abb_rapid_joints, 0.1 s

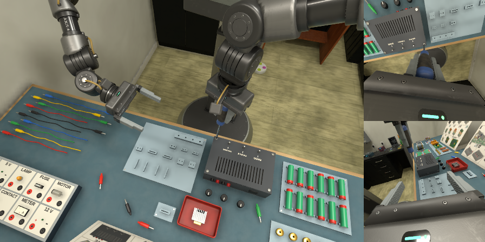R joints 80 39 -121 91 10 40 -114, 513 -85 167, -11 96 -25, 99 12 0, 110. L joints 115 16 -118 122 -60 9 -2, 435 129 215, 1 0 -100, -24 -97 0, 29. Torso joints 781. Base. Camera 777 200 719, -45 -28 -85, -50 86 -2
T_ROB_R: MoveAbsJ [80.3,39.5,-120.8,91.3,9.6,40.3,-114.4], vmax, fine, tool0;
T_ROB_R: g_MoveTo 109.7;
T_ROB_L: MoveAbsJ [114.7,16.2,-118.2,121.5,-60.3,9.5,-1.7], vmax, fine, tool0;
T_ROB_L: g_MoveTo 29.2;
Set_torso [780.6];
Set_base [0.0,0.0,0.0];

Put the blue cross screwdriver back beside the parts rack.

T_ROB_L: MoveAbsJ [114.8,16.3,-118.2,121.5,-60.3,9.7,-1.7], vmax, fine, tool0;
T_ROB_L: g_MoveTo 0.1;
